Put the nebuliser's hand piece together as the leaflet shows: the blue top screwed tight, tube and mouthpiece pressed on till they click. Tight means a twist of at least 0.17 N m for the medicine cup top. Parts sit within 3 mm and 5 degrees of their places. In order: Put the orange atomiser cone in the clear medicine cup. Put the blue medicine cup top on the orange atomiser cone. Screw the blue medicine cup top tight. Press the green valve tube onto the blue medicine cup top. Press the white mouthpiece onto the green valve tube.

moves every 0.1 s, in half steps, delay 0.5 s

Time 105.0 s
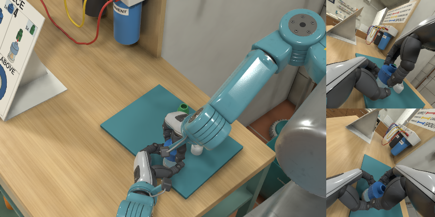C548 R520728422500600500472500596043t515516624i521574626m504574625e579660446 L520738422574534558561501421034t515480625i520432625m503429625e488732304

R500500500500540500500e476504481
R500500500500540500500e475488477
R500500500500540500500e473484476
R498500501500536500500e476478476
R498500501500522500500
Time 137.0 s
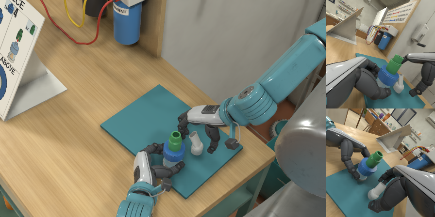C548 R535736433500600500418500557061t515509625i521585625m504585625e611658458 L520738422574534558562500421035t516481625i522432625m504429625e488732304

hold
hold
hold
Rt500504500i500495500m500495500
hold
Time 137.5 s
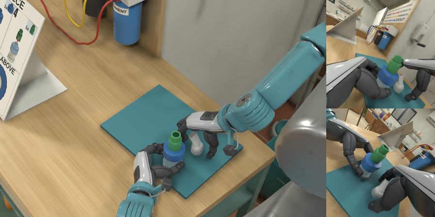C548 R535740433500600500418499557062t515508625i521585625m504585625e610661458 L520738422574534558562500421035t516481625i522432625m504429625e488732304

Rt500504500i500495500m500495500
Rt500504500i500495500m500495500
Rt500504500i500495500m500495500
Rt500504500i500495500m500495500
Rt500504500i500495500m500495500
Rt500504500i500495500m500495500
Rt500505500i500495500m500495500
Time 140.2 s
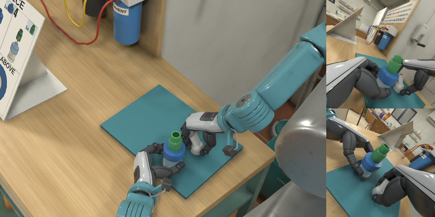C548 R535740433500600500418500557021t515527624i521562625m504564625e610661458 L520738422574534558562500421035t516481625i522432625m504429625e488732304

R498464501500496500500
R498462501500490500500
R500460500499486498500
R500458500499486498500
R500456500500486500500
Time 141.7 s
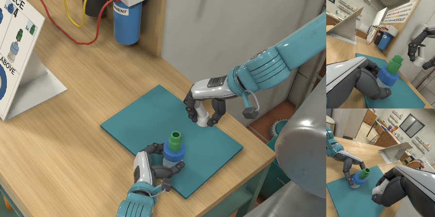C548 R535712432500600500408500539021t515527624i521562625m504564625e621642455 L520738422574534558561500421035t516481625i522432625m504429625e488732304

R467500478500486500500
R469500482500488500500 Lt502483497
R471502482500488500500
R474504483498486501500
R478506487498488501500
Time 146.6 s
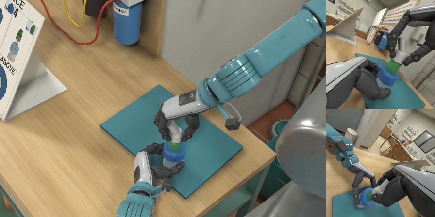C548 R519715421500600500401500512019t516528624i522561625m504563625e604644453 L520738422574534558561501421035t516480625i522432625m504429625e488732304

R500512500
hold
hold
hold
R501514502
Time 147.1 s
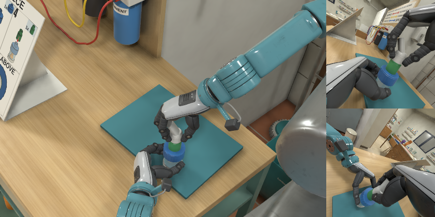C548 R519716421500600500401500512019t516528624i523560625m504563625e604644453 L520738422574534558561501421035t516480624i522431625m504429625e488732304

hold
R500516503
R500516503
R500518503
R503520503
hold
hold
R501520504
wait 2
R501518504
R500516503
R500512503
R500510503
R501506504
R500504503
R501502502
R501498502
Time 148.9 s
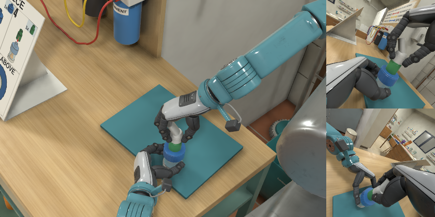C548 R520716421499600500401499512019t516527624i523560625m504562624e604644453 L520738422574534558562501421035t515480624i522432625m504429625e488732304

R501498502
R500496500t502527491i498484494m501491497
R500496500t501521494i498488496m501493498
Rt502522493i498486495m501492497
Rt502525492i498484494m500490496
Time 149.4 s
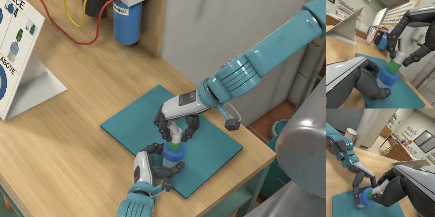C548 R520716421500600500401500512019t516528624i523560625m504563625e604644453 L520738422574534558561500421035t516481624i522432625m504429625e488732304

Rt502528490i498482493m500489495
Rt502529489i498481492
hold
R500496500
hold
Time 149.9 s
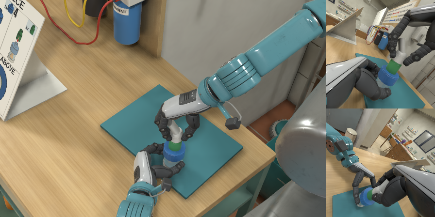C548 R520715421500600500401500512020t516528624i522561625m504564626e605644453 L520738422574534558562500421035t516481625i522432625m504429625e488732304

R500494500
R500492500
R499492498
hold
R500494500
R500494500
Rt504528489m502488494
hold
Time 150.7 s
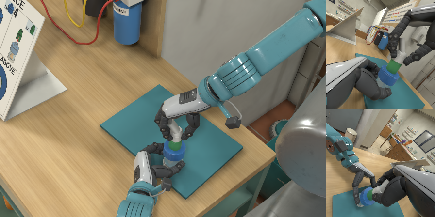C548 R520715421500600500401500512018t516529624i524560625m503564626e605643453 L520737422574534558561500421035t517481625i522432625m504429625e488732304

hold
R500498500
R500500500
R502502499
R502504499
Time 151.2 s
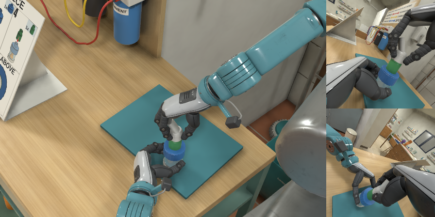C548 R520715421500600500401500512018t516529624i524560625m504564625e605643453 L520737422574534558561501421035t517481625i522432625m504429625e488732304

R502504499
R500506500
R500506500 Lt500483497i499509498m500505499
R500508500t503521493i496486495m500490496
Rt503523493
Rt503526491i497484494m500489496
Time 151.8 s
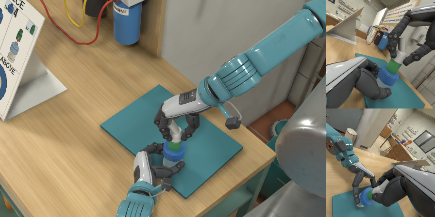C548 R520715421500600500401500512018t516529624i524560625m505564625e605644453 L520738422574534558562500421035t517481625i522432625m504429625e488732304

Rt504529489i498481492m501488495
Rm501489495
hold
Lt500492499i500505499m500503499
Lt500501500i500501500m500501500
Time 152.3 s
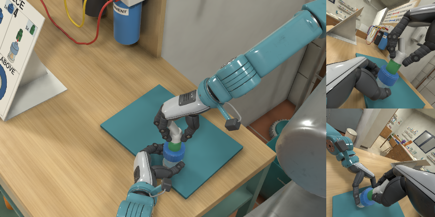C548 R519716421500600500401499512019t516528624i521560625m504563625e604644453 L520738422574534558562500421035t516480625i521431625m504429625e488731304

Li500499500m500499500
Lt500501500i500498500m500498500
Lt500501500i500498500m500497500
Rt502529489m501490496 Lt500502500i500497500m500497500
Lt500507500i500490500m500491500
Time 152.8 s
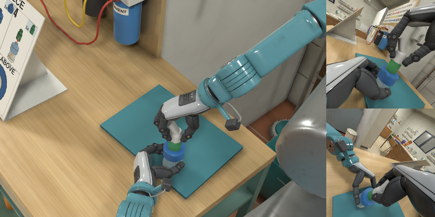C548 R519716421500600500401499512019t516528624i520560625m504563625e604644453 L520738422574534558561500421035t516481625i521431625m504429625e488731304

Lt500512500i500485500m500485500
Rt500529489 Lt500515500i500482500m500483500
Li500487500
Lm500495500
hold
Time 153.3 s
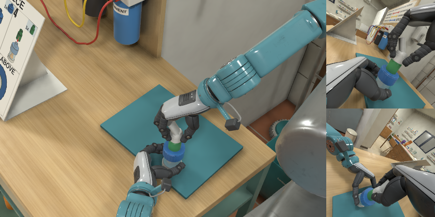C548 R519716421499600500401499512018t518528624i520560625m504562624e604644453 L520738422574535558561500421043t516484625i521427625m504425625e488732304

hold
hold
hold
Rt499529489
hold
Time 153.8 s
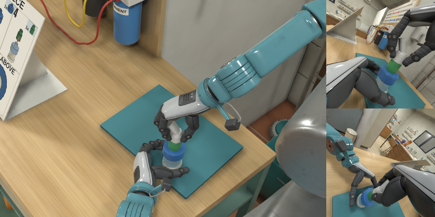C548 R519716421500600500401500512019t517528624i520560625m504562624e604644453 L520738422574534558562500421077t516500625i521407625m504407625e488732304

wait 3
Rt500515496i501490497m500495498 L496498498
Rt501500500i500499500m500499500 L493498495
Rt500499500i499501500m500501500 L490496495
Rt500499500i499502500m500502500 L491496492
Rt500499500i499502500m500502500 L491494492
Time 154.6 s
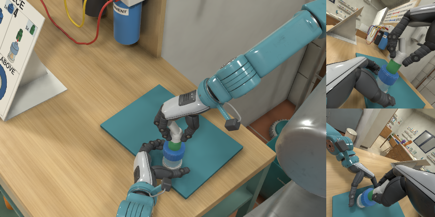C548 R519716421500600500401500512019t516528624i520560625m504563625e604644453 L520738422574534558562500421078t515500625i521407625m504407625e488732304

Rt500498500i500503500m500503500 L491494492
Rt500493500i500511500m501509500 L488494492
Rt500489500i501516500m501514501 L486496491
Rt499485500i501518500m501517501 L486496491
Rt499484500i501518500m500517500 L486494491
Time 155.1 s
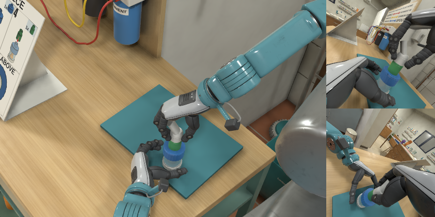C548 R519716421500600500401500512023t516525625i520562625m503565625e604644453 L518737421574534558562500421078t515500625i521407625m504407625e486730303

Rt500483500i501517500m500517500 L486494491
Rt500485500i501515500m500515500 L485494489
L485494489
L487494488
L485494486
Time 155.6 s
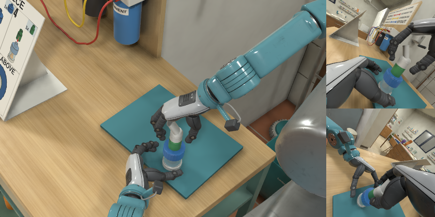C548 R520716421500600500401500512055t515512625i520581625m504582626e604645453 L515736418574535558562500421078t515500625i521407625m504407625e483728300

L484492488
L484490488
L485490489
L485490489
R500498500 L485490489
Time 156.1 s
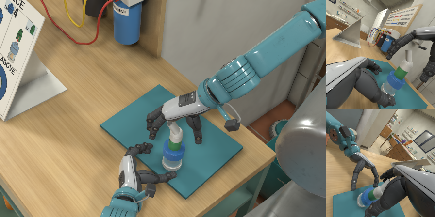C548 R520717421500600500401500512090t515495625i521599625m504599626e604645453 L511734416574534558562500421078t515500625i521407625m504407625e480725297

R500490500 L487490488
R500478500 L487490488
R500468500 L488488489
R500462500e509472492 L488488489
R500458500e506470489 L488488492
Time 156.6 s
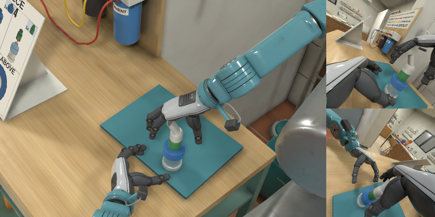C548 R520716421500600500401500512090t515494625i521599625m504599626e604645453 L507732413574534558562500421078t515500625i521407625m504407625e476721294

R499454498e508474491 L488488492
R498452501e511474491 L489488491e486480491
R501452502 L489488491e486480491
R504452502 L489488491e489482491
R508454506 L491490492e491486492
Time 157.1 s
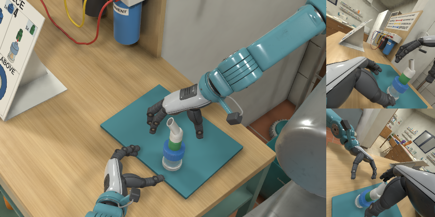C548 R520710421500600500401500512090t515494625i521599625m504599626e606641452 L504729410574534558562500421078t515500625i521407625m504407625e473717291

R512456511 L489490494e491486492
R516460515 L491492492e492486491
R517464514 L492492494e493486492
R517466514 L495492494e493486492
R516472510 L495494494e495488494
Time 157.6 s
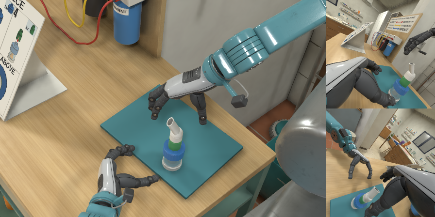C548 R520698421500600500401500512090t515494625i521599625m504599626e609634450 L501726407574534558562500421078t515500625i521407625m504407625e470712288

R514478509 L495494494e495490494
R507488505 Le497496497
hold
R500500500
hold
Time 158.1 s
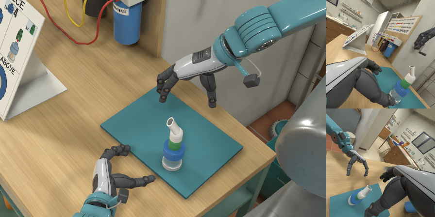C548 R524687425500600500401500512090t515494625i521599625m504599626e617631450 L498723405574535558562500421078t515500625i521407625m504407625e468708286

hold
hold
hold
hold
hold
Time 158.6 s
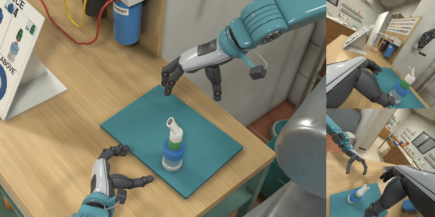C548 R526685426500600500401500512090t515494625i521599625m504599626e618631450 L498722405574534558562500421078t515500625i521407625m504407625e467707286

hold
hold
hold
hold
hold
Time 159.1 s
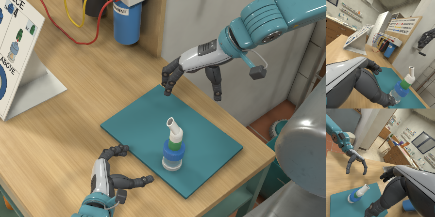C548 R526685426500600500401500512090t515494625i521599625m504599626e618631450 L498723405574534558562500421078t515500625i521407625m504407625e467707286

done
